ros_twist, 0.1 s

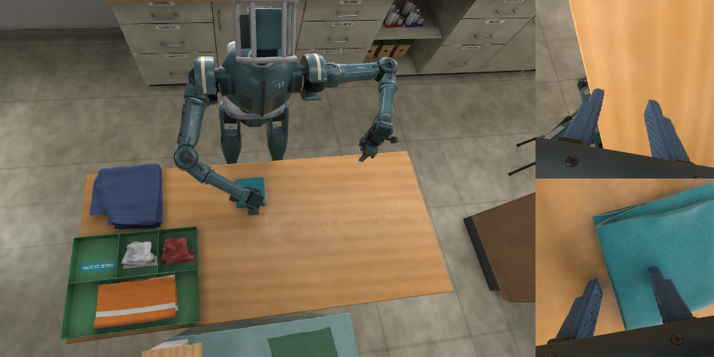R 446 -63 27, -25 -1 -97, -97 0 25, 50. L 307 448 175, 1 0 -100, 94 -34 1, 44. Base. Camera 854 -139 1323, -37 12 -92, 11 99 8

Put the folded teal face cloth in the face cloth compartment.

right_twist: {linear: {x: -0.003, y: 0.000, z: -0.015}, angular: {x: 0.00, y: 0.00, z: 0.00}}
right_gripper: {position: 0.050}
left_twist: {linear: {x: 0.000, y: 0.000, z: 0.000}, angular: {x: 0.00, y: 0.00, z: 0.00}}
left_gripper: {position: 0.044}
cmd_vel: {linear: {x: 0.000, y: 0.000}, angular: {z: 0.00}}
